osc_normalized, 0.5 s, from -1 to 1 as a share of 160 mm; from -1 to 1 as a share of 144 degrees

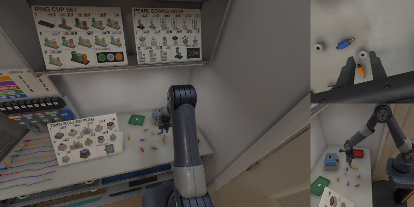R 527 -48 59, -1 0 -100, 0 -100 0, 29. Base. Camera 25 136 774, 77 -16 -62, -20 -98 0

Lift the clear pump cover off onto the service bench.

[0.660, -0.022, 0.520, 0.000, 0.000, 0.023, 0.47, 0.000, 0.000, 0.000]
